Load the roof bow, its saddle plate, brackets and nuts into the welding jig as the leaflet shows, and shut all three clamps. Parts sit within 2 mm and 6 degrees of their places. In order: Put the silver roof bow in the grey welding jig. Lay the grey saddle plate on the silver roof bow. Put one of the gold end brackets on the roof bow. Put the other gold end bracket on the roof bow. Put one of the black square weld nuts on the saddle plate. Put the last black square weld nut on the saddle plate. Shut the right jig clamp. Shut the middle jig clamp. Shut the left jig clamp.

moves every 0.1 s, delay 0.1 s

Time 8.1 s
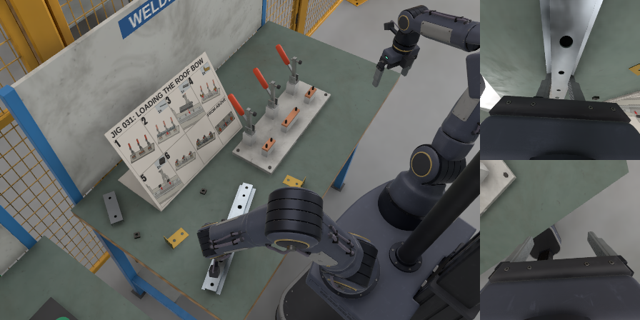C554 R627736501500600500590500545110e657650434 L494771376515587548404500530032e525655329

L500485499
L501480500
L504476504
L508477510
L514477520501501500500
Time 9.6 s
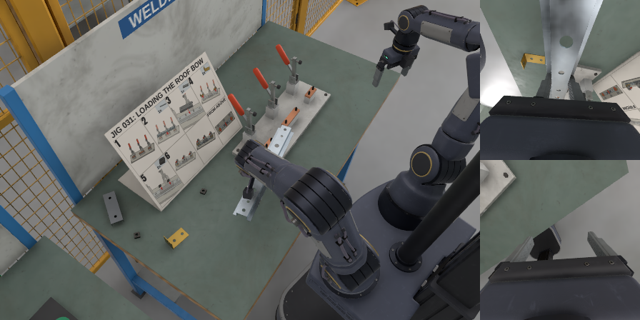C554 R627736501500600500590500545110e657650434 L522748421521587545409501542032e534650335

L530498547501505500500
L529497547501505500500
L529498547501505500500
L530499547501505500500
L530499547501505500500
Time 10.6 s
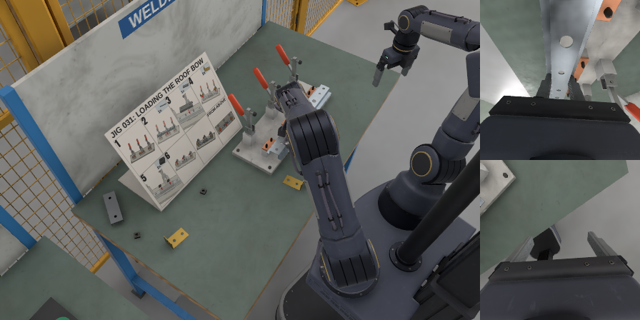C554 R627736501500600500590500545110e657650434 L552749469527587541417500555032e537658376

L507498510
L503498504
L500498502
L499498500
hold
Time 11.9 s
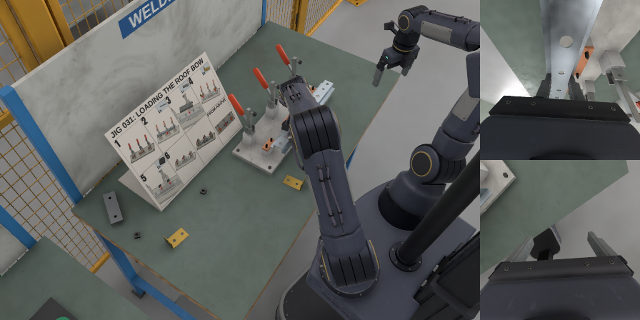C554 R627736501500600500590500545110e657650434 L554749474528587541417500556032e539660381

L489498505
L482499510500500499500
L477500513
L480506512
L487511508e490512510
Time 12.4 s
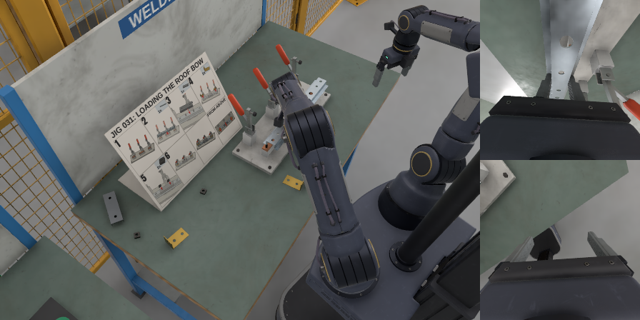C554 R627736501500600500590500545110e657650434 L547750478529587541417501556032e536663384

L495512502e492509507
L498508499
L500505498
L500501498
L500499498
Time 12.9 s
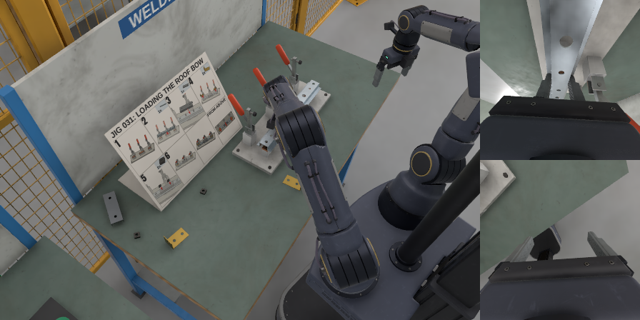C554 R627736501500600500590500545110e657650434 L544756480528587541417501556032e533667387

hold
L500498499
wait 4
L500499499
L500501499
L500503498
L500504498
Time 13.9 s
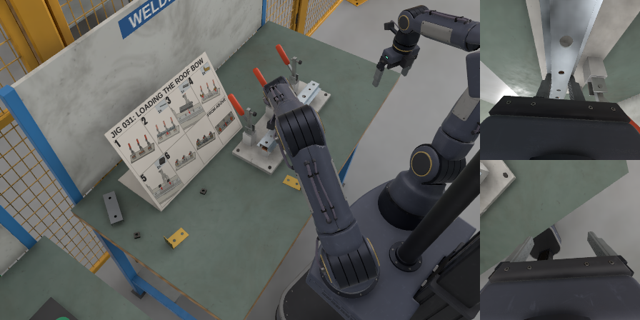C554 R627736501500600500590500545110e657650434 L544757481528587541417501556032e533668388

L500504498
L500504498
L500504498
L500504498
L500505497
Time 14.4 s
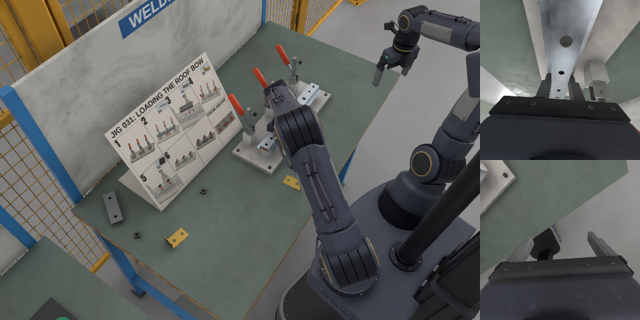C554 R627736501500600500590500545110e657650434 L544759481528586541417500556032e533669389

L500504497
L499502497
L499501498500500500500
hold
L500500498500500500515
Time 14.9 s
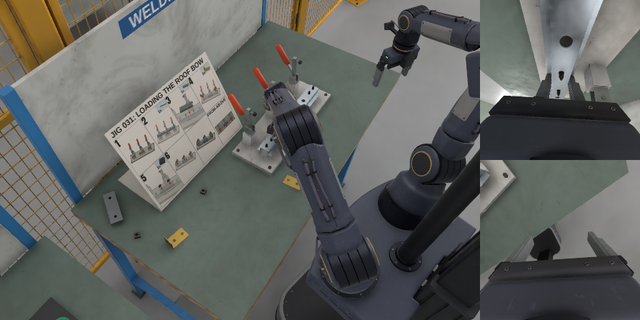C554 R627736501500600500590500545110e657650434 L544762481528587541417500556032e533670390

L500500498500500500514
hold
hold
hold
hold
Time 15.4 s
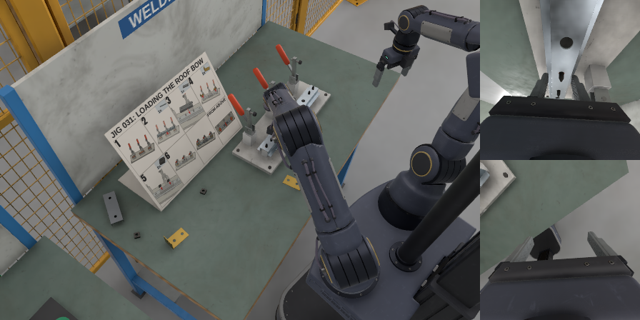C554 R627736501500600500590500545110e657650434 L544762481528587541417500556046e532670390

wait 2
L500493498
L500485498500500500506
L499475496
L498469491
L497473478
L495481465
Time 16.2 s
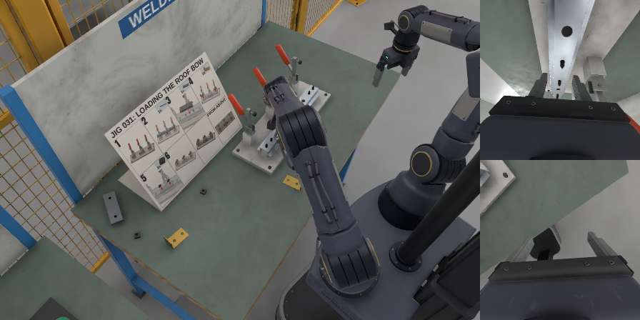C554 R627736501500600500590500545110e657650434 L544754479528587541417500556052e534666386

L490486454
L485488449
L476492452500499500500
L466495457500497500500
L458499464499494500500
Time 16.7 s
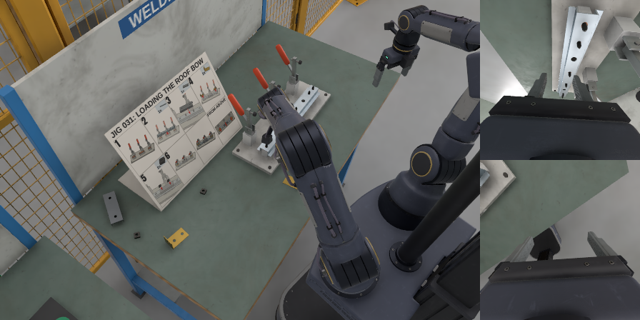C554 R627736501500600500590500545110e657650434 L537746457528586542417500555052e531656365

L452501467499492500500
L453502470500490500500
L452503470500488500500
L452502470500488500500e491501480
L451502469500488500500
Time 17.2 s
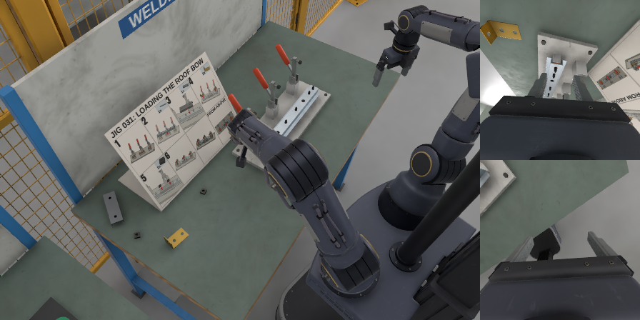C554 R627736501500600500590500545110e657650434 L514747440521586546409500541052e527654352

L451502469500488500500
L451502469500487500500
L451502470500487500500
L452502471500488500500
L452502471500488500500
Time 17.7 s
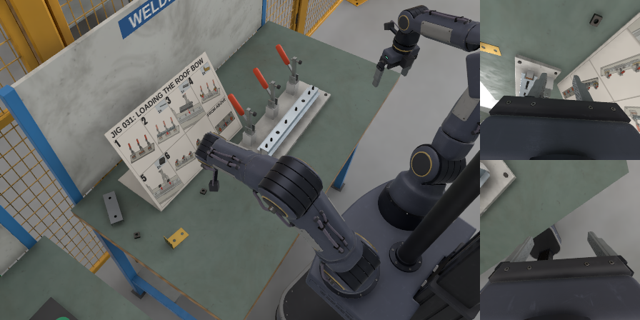C554 R627736501500600500590500545110e657650434 L488748424511586549402501520052e524655344

L452502470499488500500
L451502470500487501500
L451502470500487501500
L451502471500488500500
L451502471500488500500
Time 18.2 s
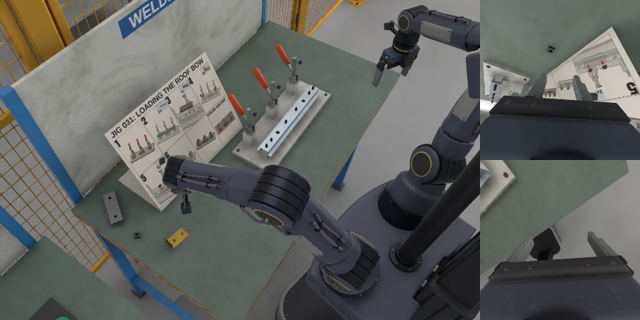C554 R627736501500600500590500545110e657650434 L462749409499586550400501497052e518658342

L451503471500487501500
L450504473500487501500
L447507478500487500500
L446509485500487500500
L446512493500487501500
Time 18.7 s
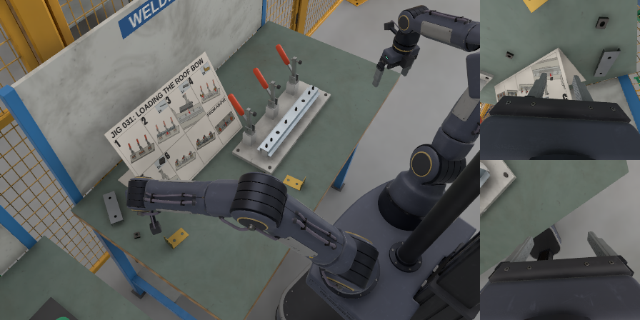C554 R627736501500600500590500545110e657650434 L435752395488586549403501475052e509666343

L447514499500489501500
L453514506500492501500
L459513509500495501500
L472509509
L483506505
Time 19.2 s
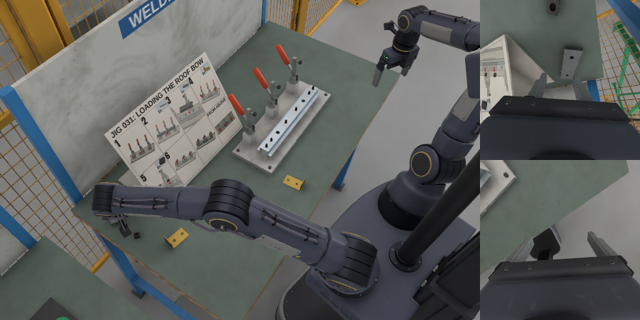C554 R626736501500600500590500545110e657650434 L409759395480587546409501459052e494686351

L492501502501499501500
L497500501
hold
L500499500500500500500
hold
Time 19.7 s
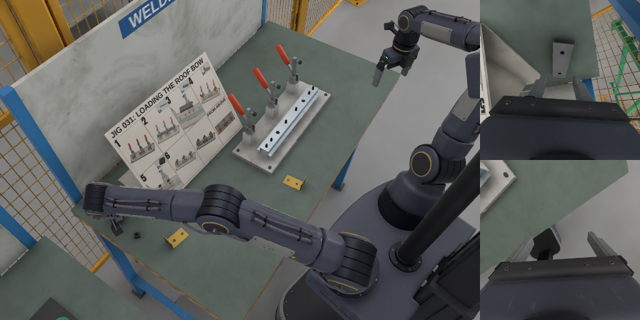C554 R626736501500600500590500545110e657650434 L404761397479586546409500458052e491692353

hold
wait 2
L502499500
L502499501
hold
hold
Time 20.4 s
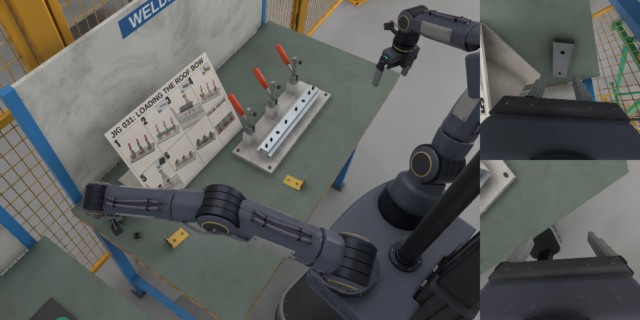C554 R626736501500600500590500545110e657650434 L404761397479586546409500458052e491692353

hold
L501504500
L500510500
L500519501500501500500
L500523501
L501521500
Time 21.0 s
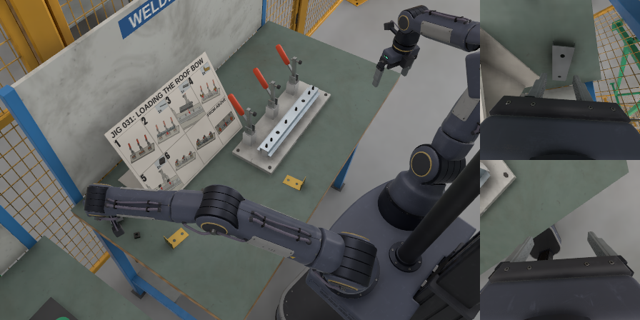C554 R626736501500600500590500545110e657650434 L404765397479586546409500458052e490695354

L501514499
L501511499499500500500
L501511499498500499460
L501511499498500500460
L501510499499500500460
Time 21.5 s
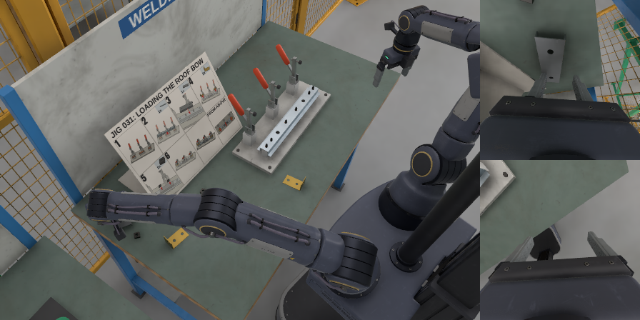C554 R627736501500600500590500545110e657650434 L404769398480586547409501459052e489697354

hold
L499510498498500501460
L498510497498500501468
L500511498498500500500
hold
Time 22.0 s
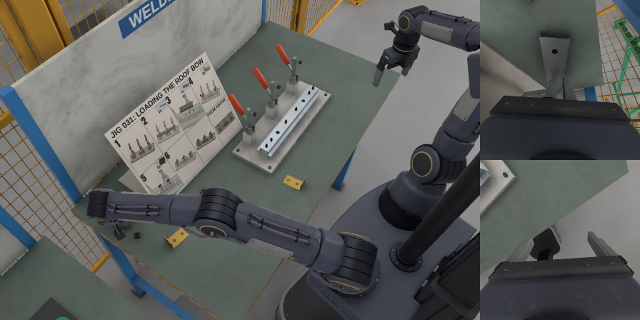C554 R627736501500600500590500545110e657650434 L403769398479586547409501459004e489697354

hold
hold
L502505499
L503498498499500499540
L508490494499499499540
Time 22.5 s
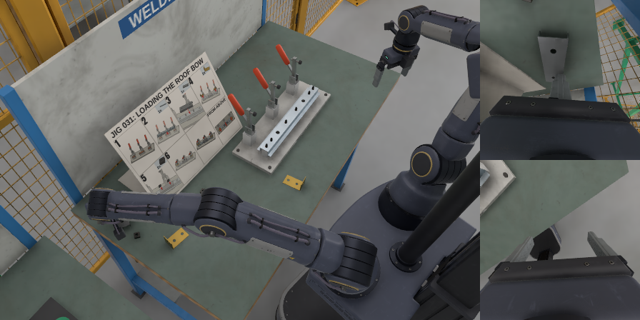C554 R627736501500600500590500545110e657650434 L403769398479586546409500459000e489697354

L513484489499499499540
L514484488499499500540
L511491490499499500540
L507496495499499499528
L504498497
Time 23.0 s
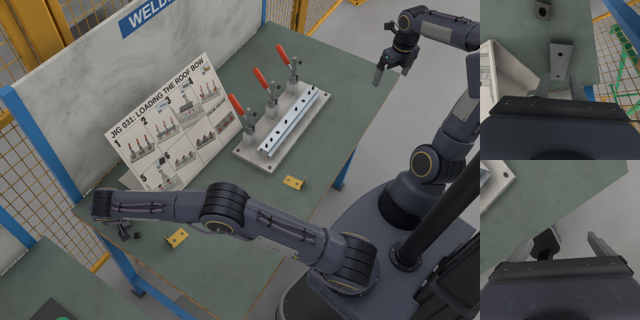C554 R627736501500600500590500545110e657650434 L409764393479587545410500457045e493687351

L502499499500500500500
L501499499
hold
hold
L501503499501500500500
L501507499
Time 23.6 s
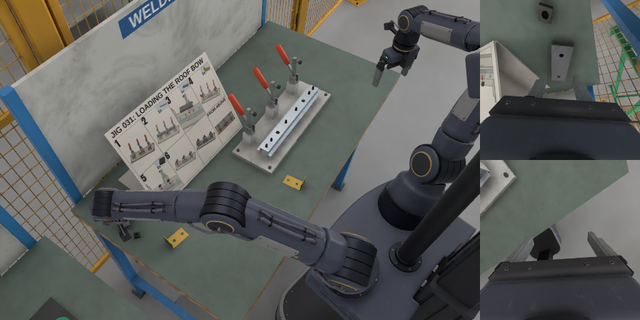C554 R626736501500600500590500545110e657650434 L409764393479587544410500457052e494686351

L501513500501500501500
L501517501
L501516500
L501511499
hold
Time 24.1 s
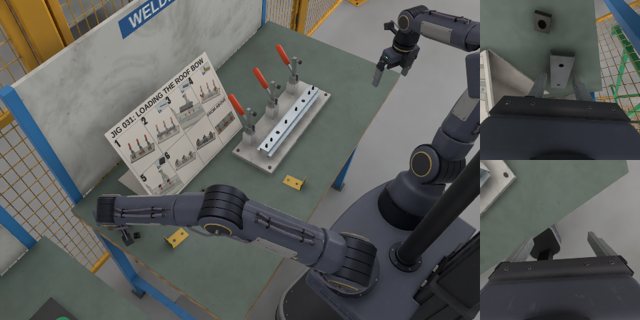C554 R626736501500600500590500545110e657650434 L409771393479587545410500457052e492689351

hold
hold
L501499500500501500460
L501499500500501500460
L501500499500500500460
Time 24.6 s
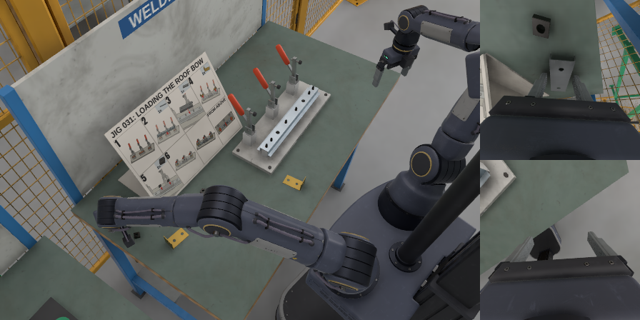C554 R626736501500600500590500545110e657650434 L409772393479587546409500458052e492690351

hold
L500499499501500500460
L500499500500500500463
L501499500
hold
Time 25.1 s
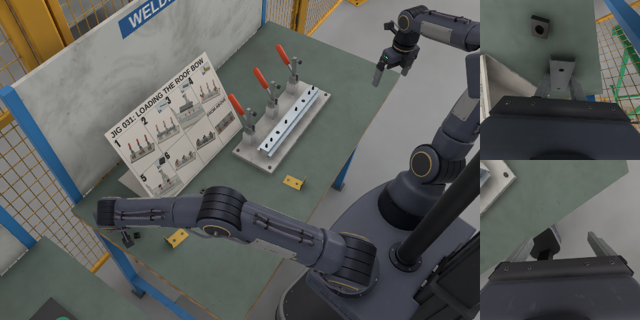C554 R626736501500600500590500545110e657650434 L409772393479587545410501457037e492690351

hold
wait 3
L501493499
L501485499
L504476497
L511470494
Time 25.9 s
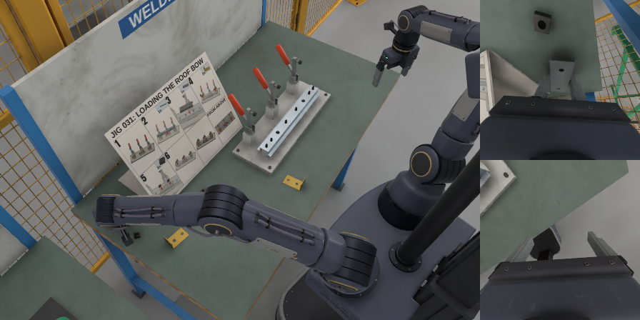C554 R626736501500600500590500545110e657650434 L409768393479587545409500457037e492688351

L523469489501501500500
L534472484501502500500
L542472481500505500500
L546474483500507500500
L549476492500510499500
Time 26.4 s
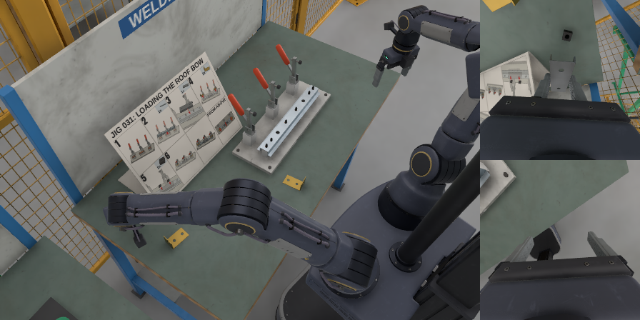C554 R627736501500600500590500545110e657650434 L424754386480586547408500461037e503671343

L553479501500512499500
L553485513500512499500
L551490522500512500500
L549493530500512500500
L547495533500511500500e515491497
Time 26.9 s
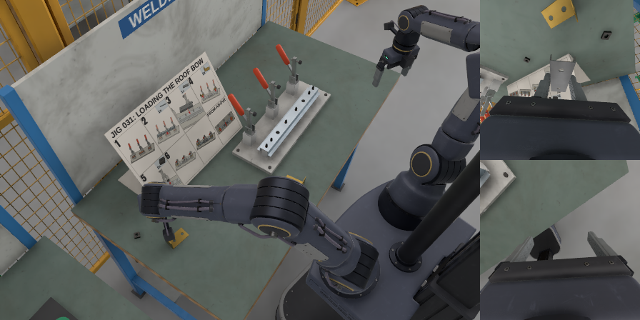C554 R626736501500600500590500545110e657650434 L451746391490586550402500481037e519658336

L546496533500510499500e512493498
L546495533500511500500
L546495533500511500500
L546495533500511500500
L546496533500510500500
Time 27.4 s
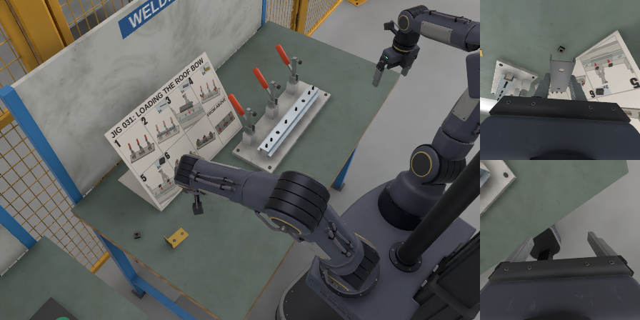C554 R627736501500600500590500545110e657650434 L474744409500586550400500500037e526654336

L545496533500510500500
L545496533500511499500
L545496533500511499500
L545496533500510500500
L546495534501510500500
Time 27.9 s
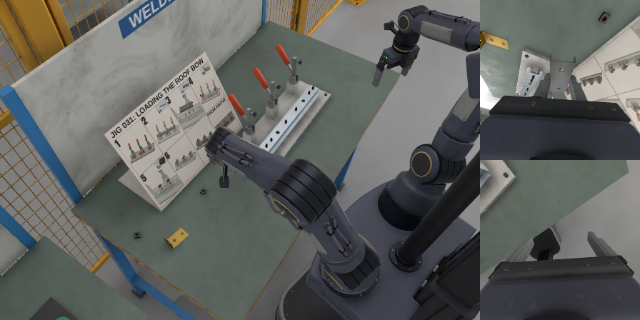C554 R627736501500600500590500545110e657650434 L498742427510587549402501519037e529652341

L546495533501511500500
L544495532500511500500
L545495532500511500500
L544495532501510500500
L542497534501510500500
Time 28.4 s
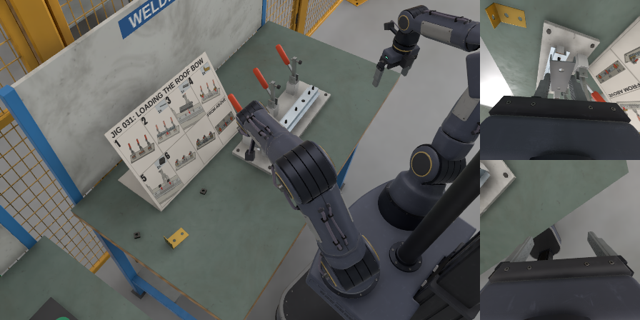C554 R627736501500600500590500545110e657650434 L522740445519587546407500538037e531652351

L539500538500510500500
L534505542500510500500
L528509545501509500500e497518543
L522512545501506499500
L517515543501504499500
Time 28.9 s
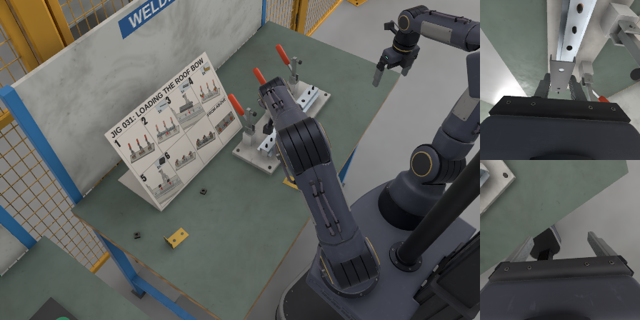C554 R627736501500600500590500545110e657650434 L540743467527587542415500553037e532657370

L512519533
L508523522
L503520510
L500514502
L499507499
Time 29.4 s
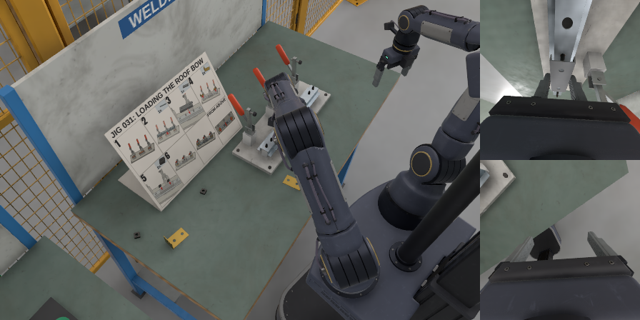C554 R627736501500600500590500545110e657650434 L545753481528586542417501555037e532667386

L499503498
hold
L500499498
hold
L500499499
hold
L500501499500501500500
L500503499
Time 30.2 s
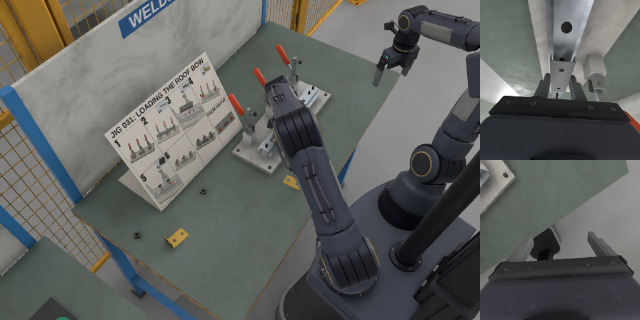C554 R627736501500600500590500545110e657650434 L544755481528586542417500555037e532668387

L500504499
L500504499
L501505498
L501505498
L500505499
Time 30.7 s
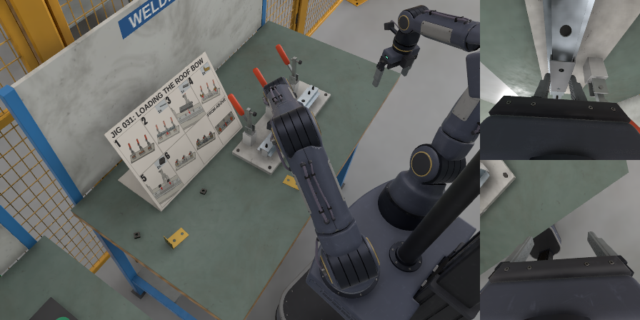C554 R627736501500600500590500545110e657650434 L544757481529586541417500556037e531669388

L500505499
L500506498
L500504498
L500502499
hold
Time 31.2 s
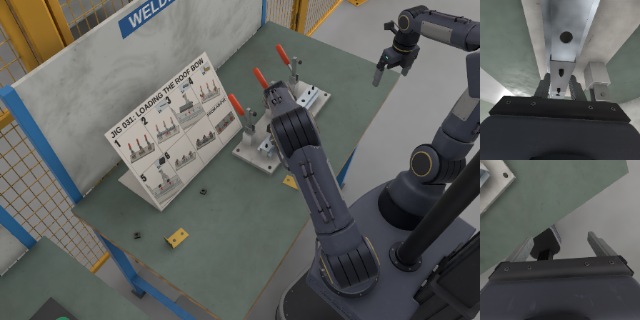C554 R627736501500600500590500545110e657650434 L544761481529586542417500556037e531670389

hold
L500501499500500500515
L500501499500500500513
hold
hold
hold
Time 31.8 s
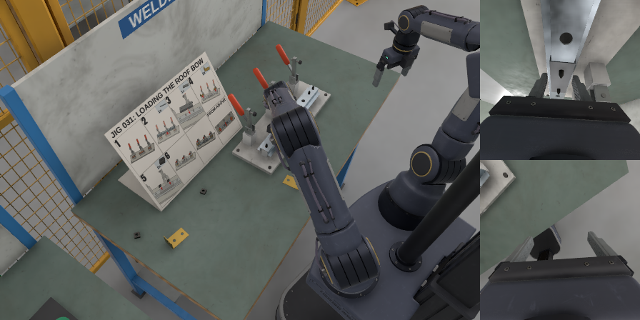C554 R627736501500600500590500545110e657650434 L544761481528587541417500556050e531670389

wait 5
L500499498
hold
L499499498
hold
L500499498
R500499498500500500460
R497500495500500500460 L500494499
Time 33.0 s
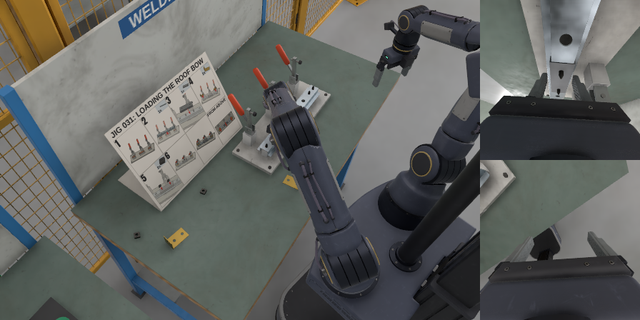C554 R627736501500600500590500545110e657650434 L544761480528587541417500556050e531670389

R492501489500501500460 L500486499
R483504480501502500500 L499475497
R475506472501504501460 L497467493
R468507465501508501460 L491466482499503501500
R466508463502512501460 L485471470498507502500
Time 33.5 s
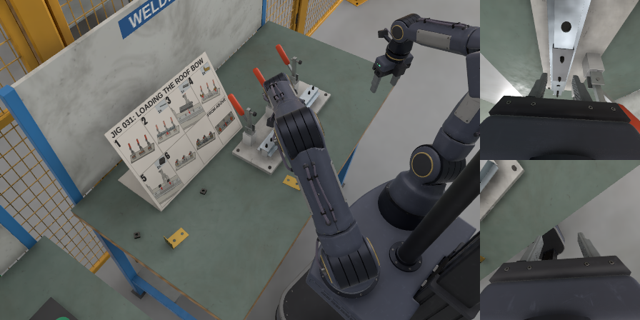C554 R619739492499600501591500540066e658649431 L543750479528587541417500556050e532666385

R464509460503515501463 L479478459497514503500
R465509461503515501500 L478485453495520504500
R464509461502515501500 L476490449494524505500
R463509461502515501500 L475494447495527506500e486496475
R464509460502516501500 L474496446495528507500e488496475
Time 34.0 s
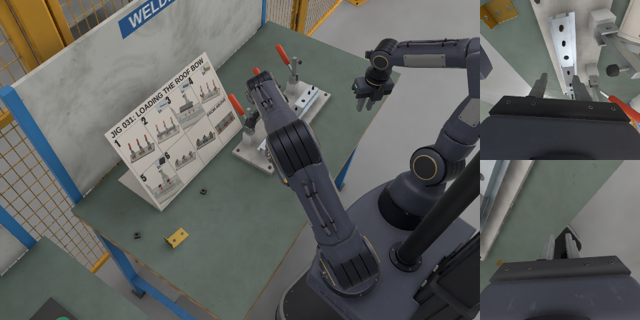C554 R600744472499600506599500515022e658649430 L532741456532591525439500579050e528660371

R465509460503516500500 L473496446495527508500e492495475
R466510460503515500500 L473496447496527508500
R466510460503515501500 L473497447497527508500
R466510460502516501500 L473498448498527508500
R466509461502516500500 L473498448499527508500
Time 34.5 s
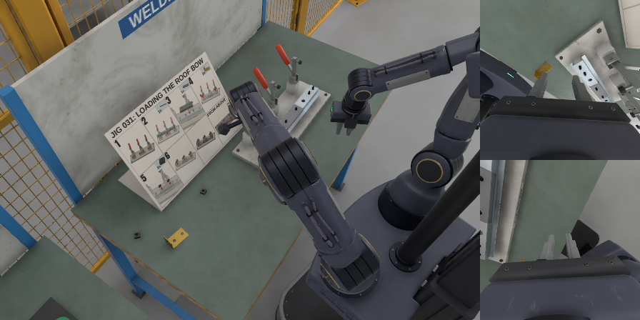C554 R581749451502599511599500488022e649650439 L518739429526596505483499599050e524657356

R464509460502516500500 L472497447499527509500
R465509460503516500500e448509512 L471497448500527509500
R466509462503515500500 L472496450501526508500
R465510462502514500500 L472496451502526508500
R467509463501511500500 L472495452502526508500
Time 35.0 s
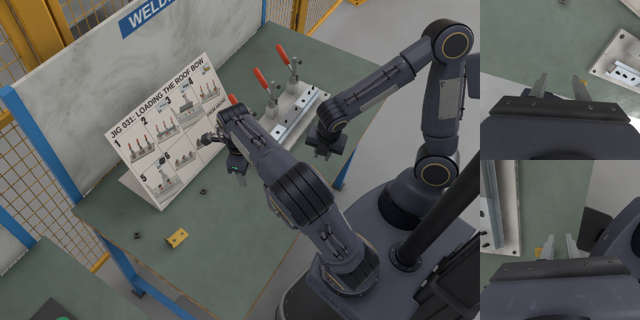C554 R562754431506599515592500461022e624654446 L503738402512599497531499595050e528653339

R472508467501508500500 L473495452503525508500
R480506477 L476496456503520506500
R488503486500501500500 L479497460502513504500
R495501494 L485498472500507502500
R499500497 L490498481
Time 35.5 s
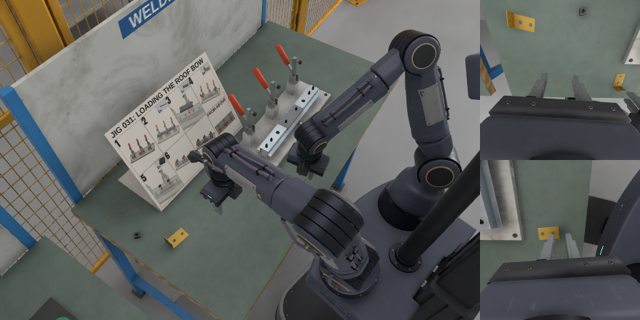C554 R551758418509598516588500452022e605658441 L490736380500600500562500579050e538650325

L496498491
R501500500
R501500500
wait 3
L502500501
R502499501
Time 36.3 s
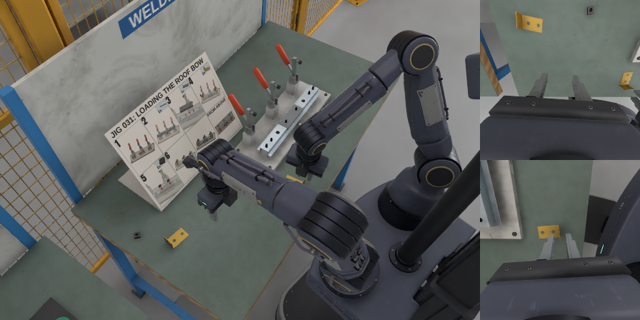C554 R551758418509598516588500452022e604658441 L488736376500600499563501578050e539650323

L502499501
hold
hold
hold
R501505500
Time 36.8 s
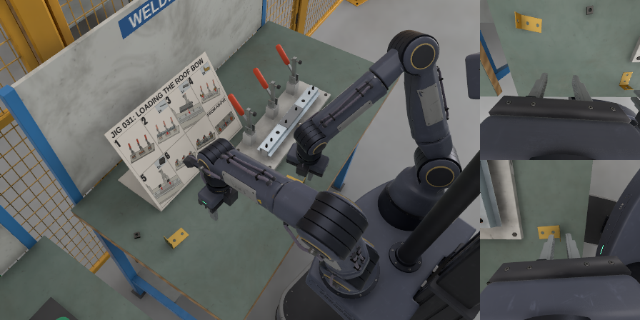C554 R551758418509598516588500452022e604658441 L489736377500600499563501578050e539650323

R500511500500501500500
R500518500
R501523499500501501500e486509504
R502521499
R501515500
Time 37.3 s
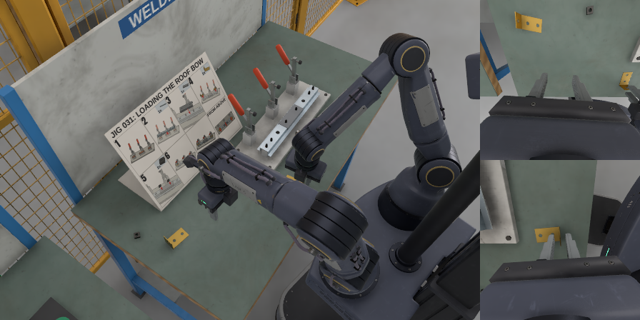C554 R551766418509598515587500451022e600660441 L489736377500600499563501578050e539650323

R501507500
hold
hold
R501500500500500500478
hold
hold
